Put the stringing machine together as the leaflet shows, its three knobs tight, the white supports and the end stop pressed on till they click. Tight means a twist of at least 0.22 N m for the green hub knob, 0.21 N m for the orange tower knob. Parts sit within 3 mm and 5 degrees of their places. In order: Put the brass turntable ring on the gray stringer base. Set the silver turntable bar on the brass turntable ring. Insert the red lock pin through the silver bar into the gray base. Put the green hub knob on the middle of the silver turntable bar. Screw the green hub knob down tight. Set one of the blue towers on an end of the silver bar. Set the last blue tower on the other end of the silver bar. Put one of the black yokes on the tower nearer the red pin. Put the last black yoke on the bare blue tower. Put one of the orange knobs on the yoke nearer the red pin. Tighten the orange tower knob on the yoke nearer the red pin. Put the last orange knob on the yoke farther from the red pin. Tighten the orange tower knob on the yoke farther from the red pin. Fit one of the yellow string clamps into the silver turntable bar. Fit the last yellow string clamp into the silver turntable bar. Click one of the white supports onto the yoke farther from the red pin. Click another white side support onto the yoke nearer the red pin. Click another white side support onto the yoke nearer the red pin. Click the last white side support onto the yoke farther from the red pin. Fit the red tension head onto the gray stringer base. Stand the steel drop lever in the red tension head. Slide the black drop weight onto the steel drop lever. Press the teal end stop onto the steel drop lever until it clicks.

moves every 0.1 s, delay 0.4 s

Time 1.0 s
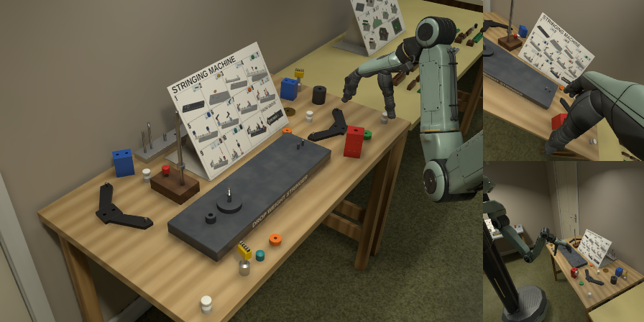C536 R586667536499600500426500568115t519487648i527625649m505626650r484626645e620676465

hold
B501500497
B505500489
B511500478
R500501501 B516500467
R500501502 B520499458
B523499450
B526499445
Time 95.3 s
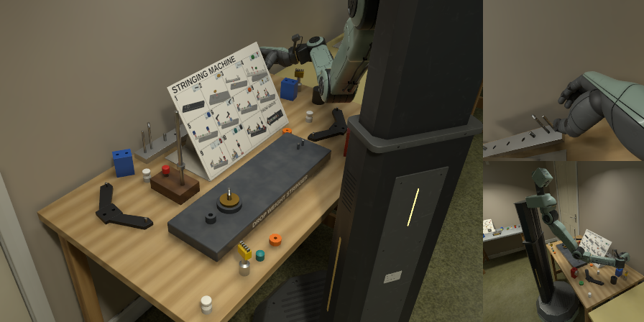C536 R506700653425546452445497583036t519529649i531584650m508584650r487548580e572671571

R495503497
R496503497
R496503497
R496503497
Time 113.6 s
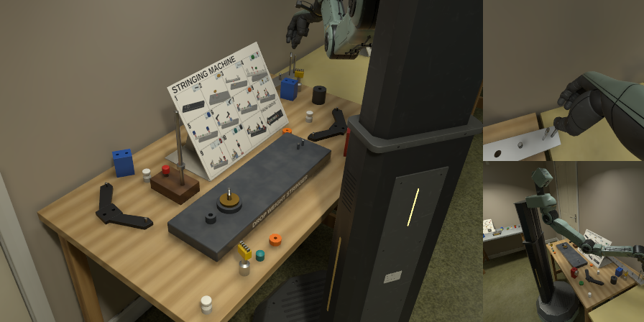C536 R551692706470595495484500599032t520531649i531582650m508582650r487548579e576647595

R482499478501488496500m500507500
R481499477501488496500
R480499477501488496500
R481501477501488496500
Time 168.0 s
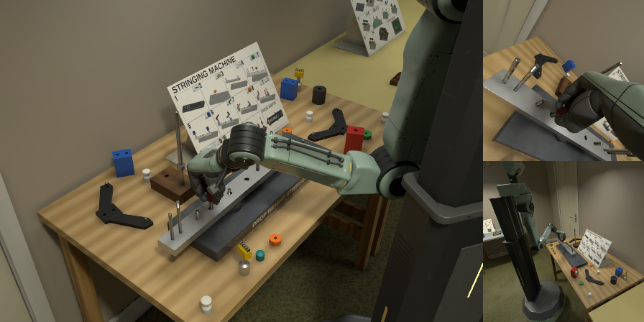C536 R481697476508598516426495567010t520539648i532567651m508570650r487552567e584666461

R500503500
R501503500
R501504500
R500500500
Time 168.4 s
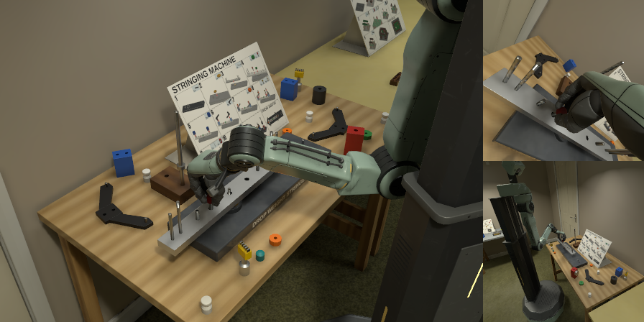C536 R481699476508598516426495567010t520539648i532567651m508570650r487552567e584666461

Rt504522493i496486495m499489495
hold
R501499500
hold
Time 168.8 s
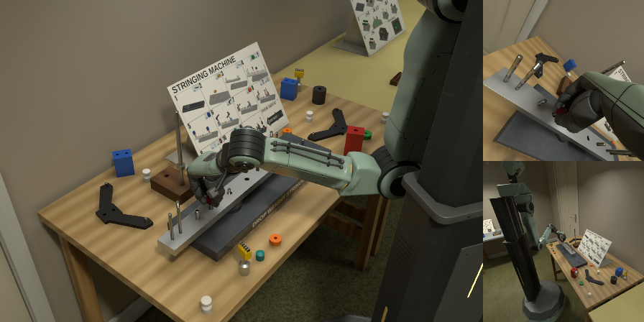C536 R481700476508598516426495567010t521539648i532568651m508570650r487552567e585666461

hold
Rt502520494i496488495m500492496
R500499500t501516495i497489496m500494497
R499499500
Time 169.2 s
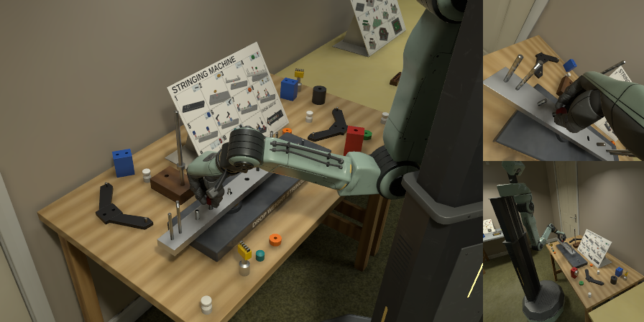C536 R481700476508598516426495567010t521539649i532568651m508569650r487552567e585666461

R499500500i498489496
R499502500
R500502500
R500503500
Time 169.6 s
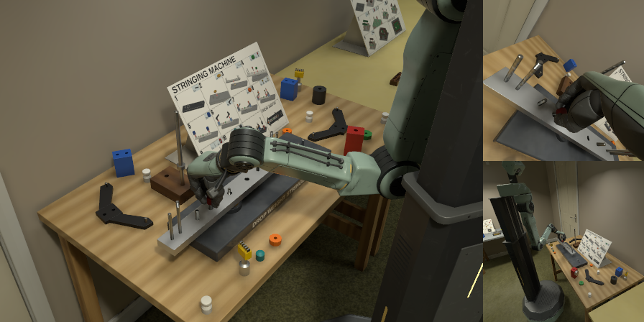C536 R481699476508598516426495567011t521539649i531568651m508570650r487552567e584666461

R500503500
R500503500
R500503501
R501503501
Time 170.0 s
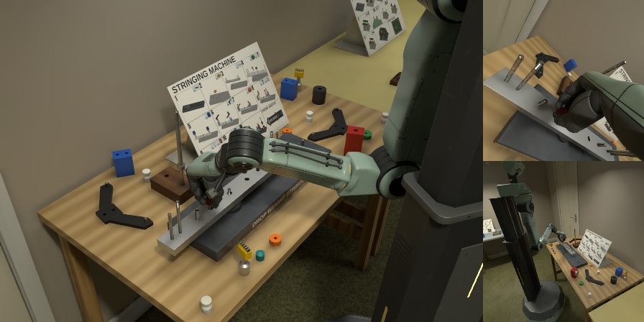C536 R481700476508598516426495567011t521539649i532568651m508570650r487552567e584666461

R501503500
R500503500
R500503500
R500503500
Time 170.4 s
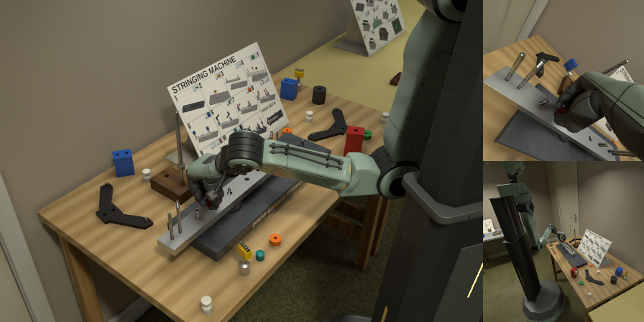C536 R481701476508598516426495567011t521539649i532568651m508570650r487552567e584666461

R500503501
R500503501t501517494m500493496
R500504500t501520493i496488495m500492496
R501504500500500500500t501522493i496487495m500491496
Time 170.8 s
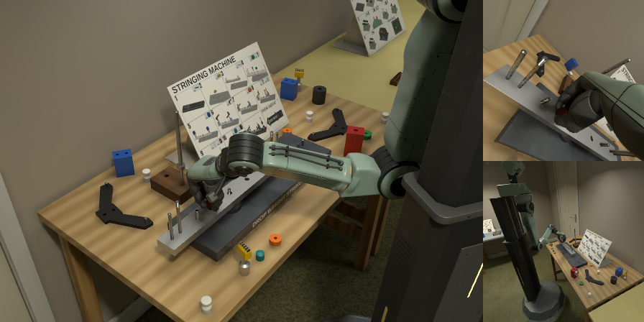C536 R481703476508598516426495567011t521539649i532568651m508570650r487552567e585666461

R500500501t502523492
hold
hold
hold
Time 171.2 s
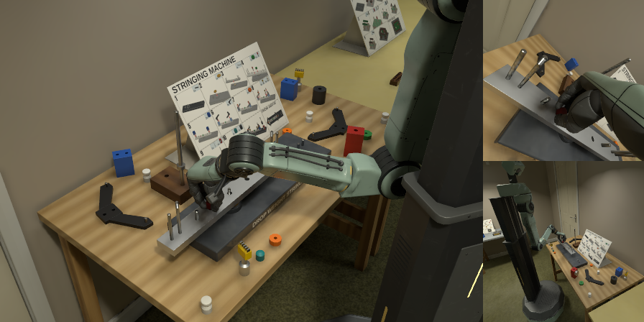C536 R480703476507598516426494567011t520539648i531567650m508570649r487552567e585666461

hold
hold
R501500500t501514496i498492497m500494497
Rt500502500i500499500m500499500
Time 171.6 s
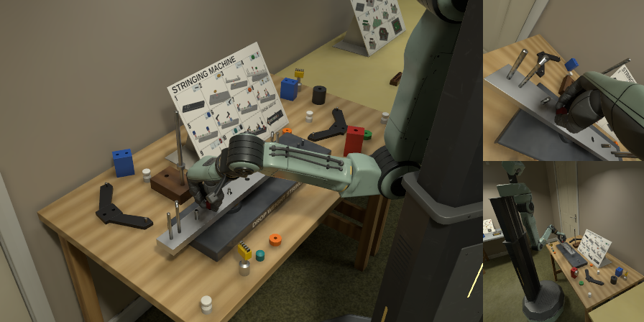C536 R480703476507598516426495567011t520539648i531568651m508570650r487552567e585667461

Rt500499500i500501500m500501500
R500499501
Rt500500499i500501500m500501500
R500498500i500501500
R500495500t500497500i499504500m500504500
R500492500t499493500i500511499m500509499r500498505
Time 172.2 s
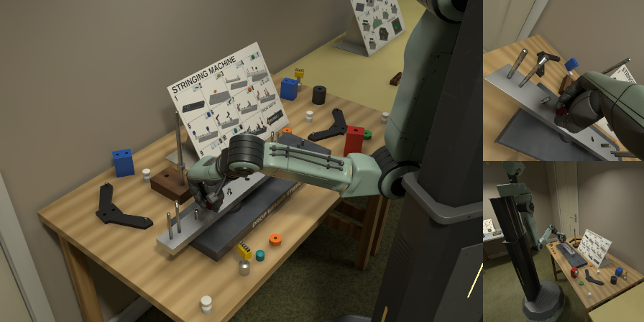C536 R481703476507598516426495567014t520537649i531568651m508571650r487552567e585667461

R500489500t499490500i500514499m500511499r500498506
R500487500t500493500i500510499r500499506
R501484500t500498500i500504500r500499507
R501483500t500501500r500499506
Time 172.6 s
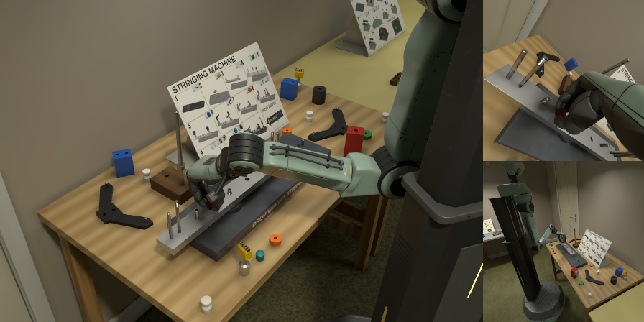C536 R481701476507598516426495567019t520535648i531572651m508575650r487552567e585666461

R500483500
R500484500r500500502
R500486499
R499490499
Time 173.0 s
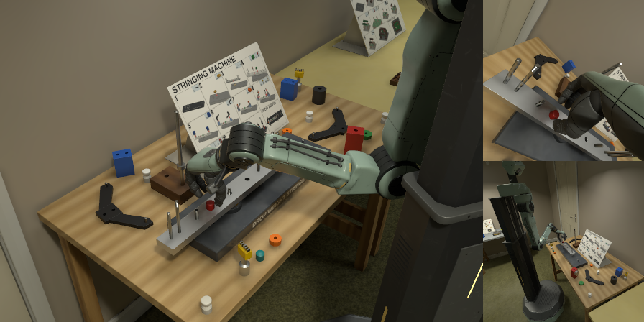C536 R481696476507598516426494567038t520527648i531584650m508584649r487549575e584666460

R500494500
hold
R500500500
hold
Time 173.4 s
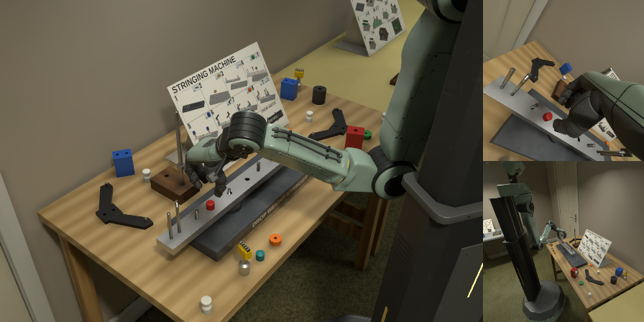C536 R481689476507598516426494567037t520528648i531584650m508584649r487549579e581666460

R500500500
R501499502
R503498505499500500500
R506496509498499500500
R509494514498499500500
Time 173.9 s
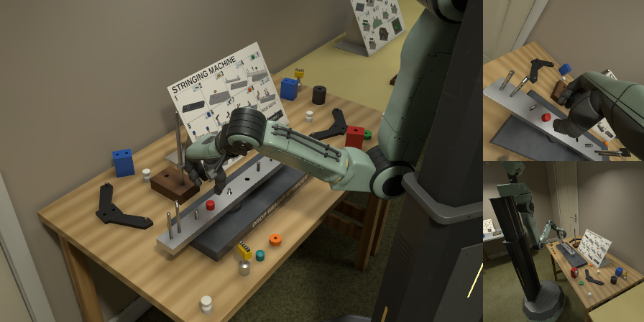C536 R481688476507598516426495567037t520528648i531584650m508584649r487549579e580666460

R511491520498499501500
R513488524497498501500
R515487527496498501500
R516486529496498501500
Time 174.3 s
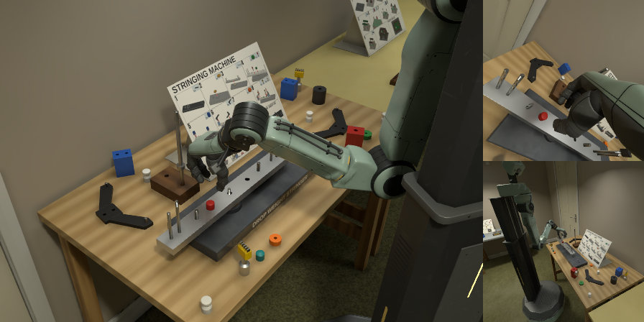C536 R483686479507599515425496566037t520528648i531584650m508584649r487549579e582666460

R516487528497499501500
R517490528498499500500
R518493527498498500500
R518495527498498501500
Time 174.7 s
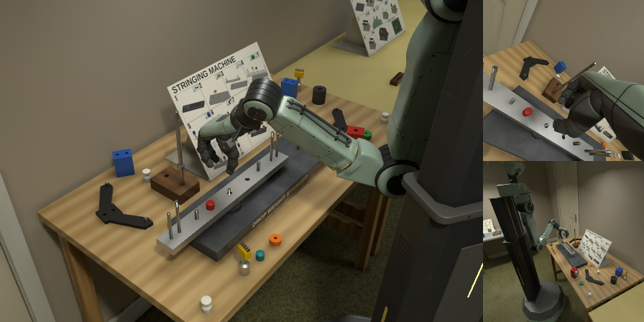C536 R489681491505600508423499564037t520528648i531584650m508584649r487549579e586667462

R520496527499498501500
R521497527499498501500
R522498527499499501500
R522498527499499501500
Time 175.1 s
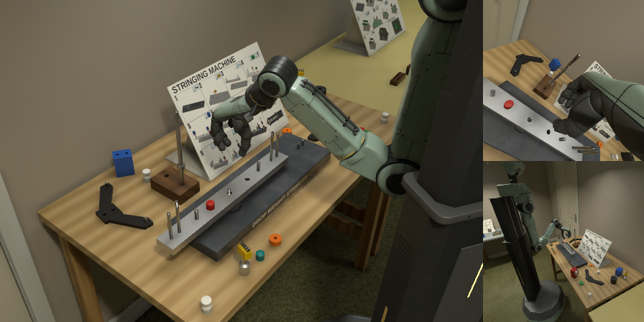C536 R496677502504600505422500562037t520528648i531584650m508584649r487549579e588667462

R521498527499498501500
R520498526499498501500
R520498525499499501500
R520499524499499501500
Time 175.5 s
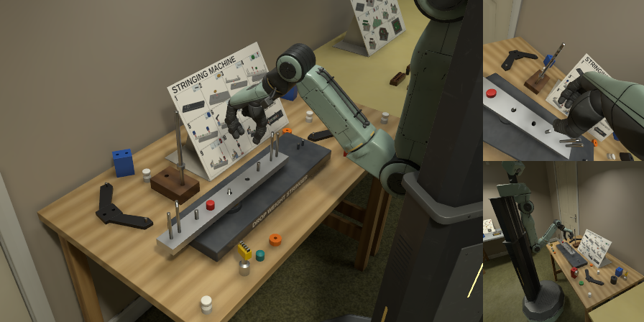C536 R505676513502600503420500560037t520528648i531584650m508584649r487549579e592667461

R518505522499499500500
R516511519500499500500
R513519514500499500500
R510524510
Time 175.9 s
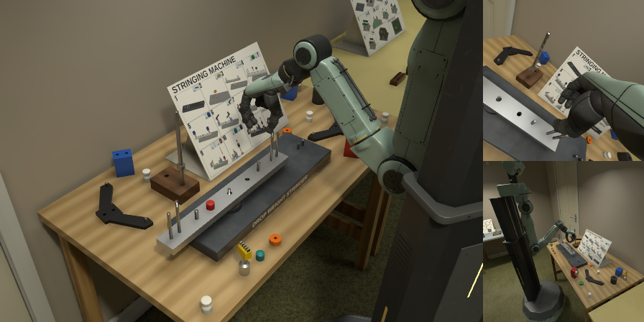C536 R514675525500600500418500558037t520528648i531584650m508584649r487549579e591667461

R507523506
R505519503
R503513502
R502508502
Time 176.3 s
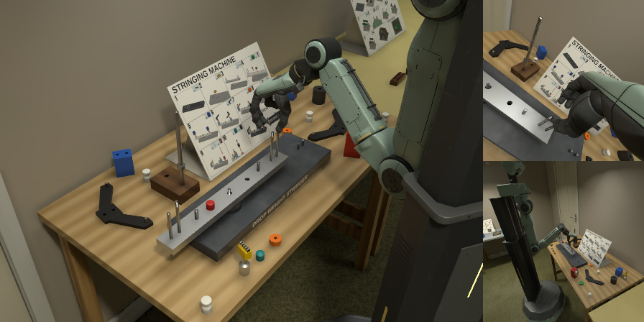C536 R520681532499600499417500556037t520528648i531584650m508584649r487549579e592667460

hold
hold
hold
R499500500
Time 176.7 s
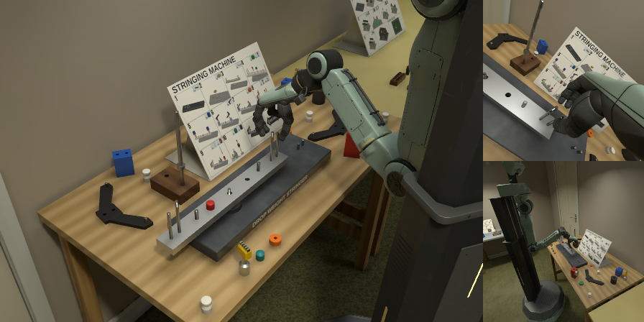C536 R522689534499600499417500556037t520528648i531584650m508584649r487549579e594666456

hold
R499500501
hold
R499501501t500501500
R499501501
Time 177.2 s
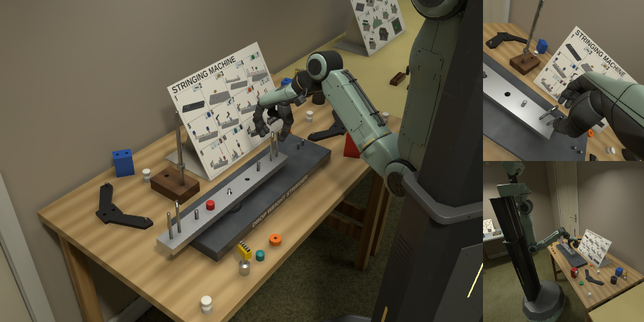C536 R522689534499600499417500556037t520528648i531584650m508584649r487549579e594666456

R499500501
hold
R500500501
hold
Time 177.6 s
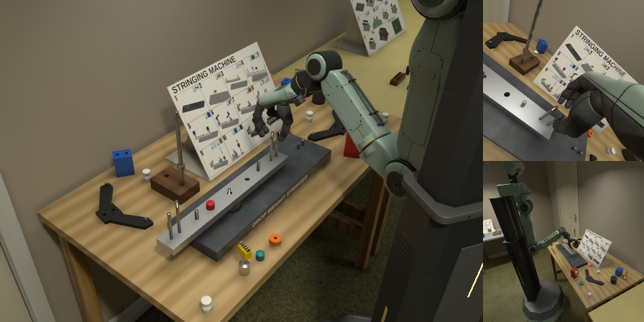C536 R522689534499600499417500556037t520528648i531584650m508584649r487549579e594666456

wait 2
R501497501t500496501i500504500m500504501
R504494503t500492501i500508500m500508501
R510492506t500489500i500510500m500510500
R515492510500499500500t500491500i500509500m500508500
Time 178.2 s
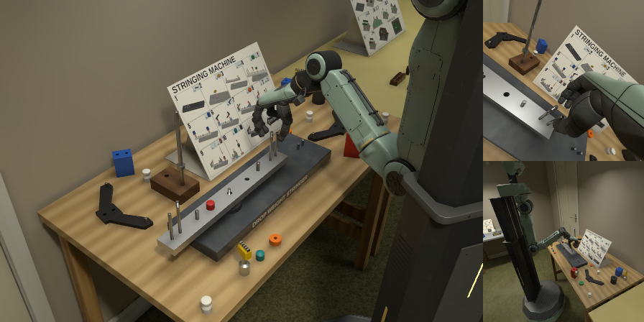C536 R522689535499600499417500556037t520528648i531584650m508584649r487549579e593667457

R522494514500498500500i500505500m500505500
R528496519500498499500t500498500
R531499522500498499500
R532502523499497500500
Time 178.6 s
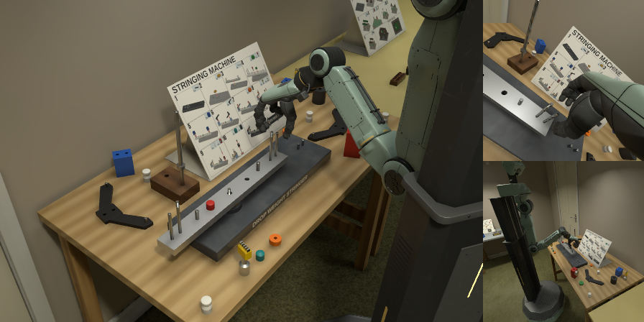C536 R526686537499600500417500556058t519518649i531595650m508595650r487549579e592667458

R533503523499497499500
R533503523500498499500
R533502523500498499500
R533502523500497499500
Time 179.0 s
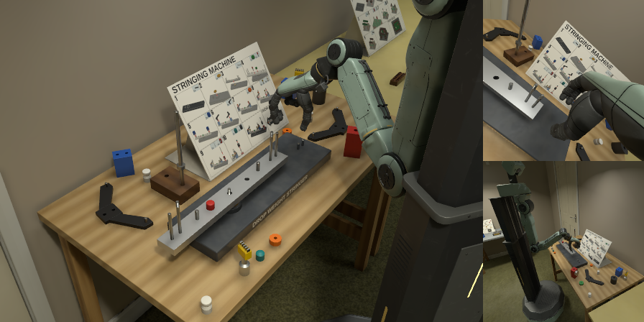C536 R537686545499600499415499553061t519516649i531596650m508597650r487549579e591667460

R533502523500497499500
R533502522499497499500
R533504522499497499500
R533506523500497499500
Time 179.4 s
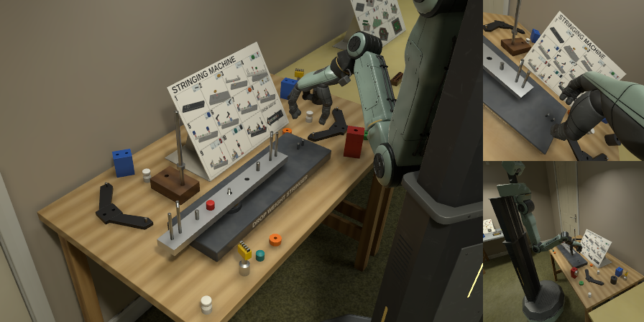C536 R552687555499600499413500549061t519516649i531596650m508597650r487549579e590666467

R533507523500496499500
R532508522500496499500
R532510522500496499500
R532511521500496499500
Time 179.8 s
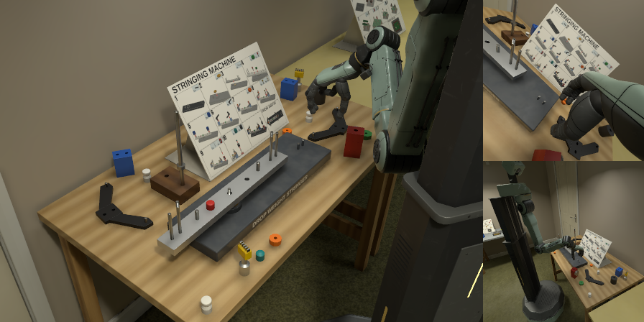C536 R566688565499600498411500545061t519516649i531596650m508597650r487549579e591665478

R531511522500495499500
R530511522500495499500
R530513520500496499500
R529516518500497499500
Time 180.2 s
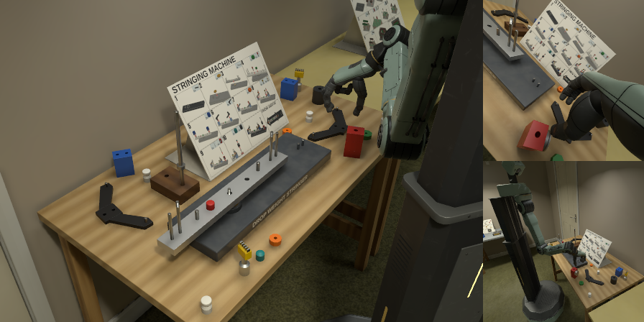C536 R581692575500600497408501539061t519516649i531596650m508597650r487549579e595663489

R526520514501497499500
R523523509502498500500
R517523505
R512520502502500500500
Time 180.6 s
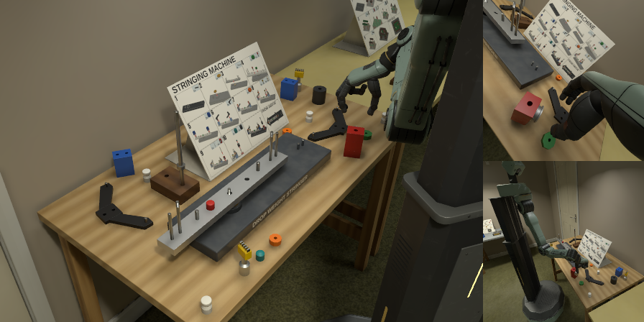C536 R594698585500600497405501532061t519516649i531596650m508597650r487549579e601659499

R508514501
R504509500501500500500
R501504501
R500501500
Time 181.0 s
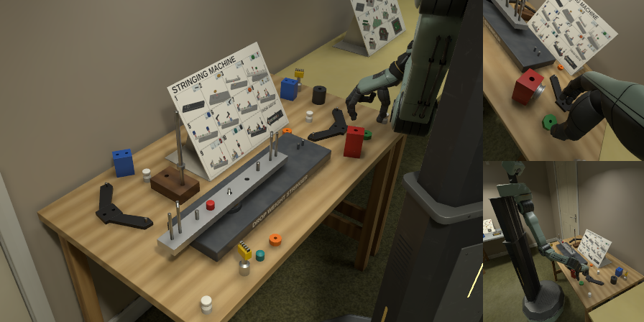C536 R604709589500600499405500530061t519516649i531596650m508597650r487549579e606656504

hold
hold
R500502500t500502500i500498500m500498500
R500504500i500499500m500499500
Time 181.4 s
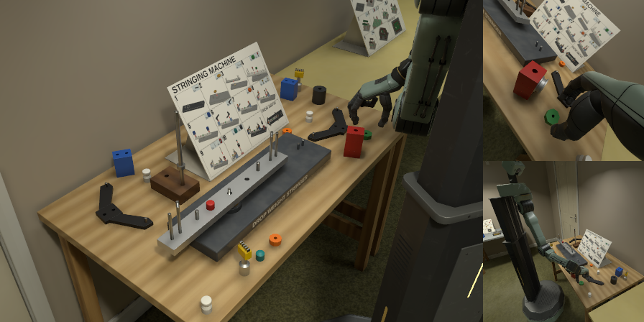C536 R605712589499600499405500530061t519516649i531596650m508597650r487549579e606656504

R500506499t500508499i500497500m500496499r500500499
R499508499t500501500i500499500m500498500r500499500
R499512499500499500500t500503500i500498500m500498500
R499514500t500499500r500500501
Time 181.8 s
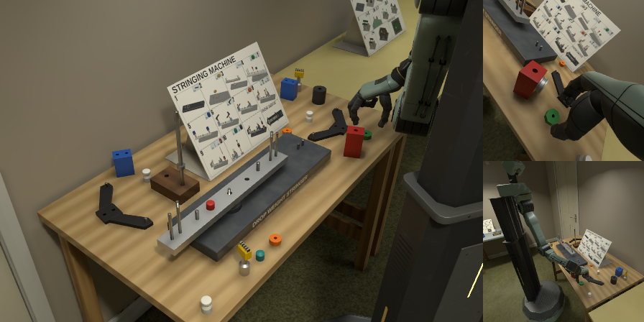C536 R605712589500600499405500530060t519517649i531596650m508596650r487549579e606656504

R500514500
R500514499
R500512499501500500500
R499509500
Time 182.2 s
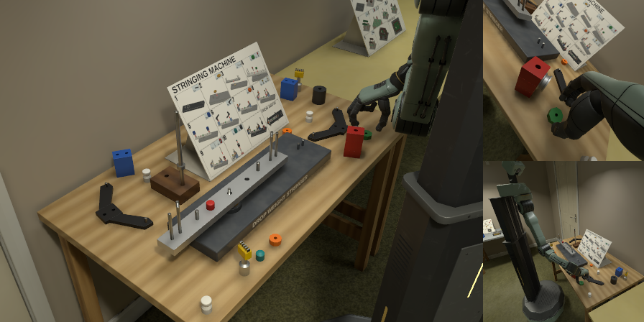C536 R605716588500600499404500529054t519521649i531594650m508593650r487548579e606656504

R499506500
R500504500
hold
hold
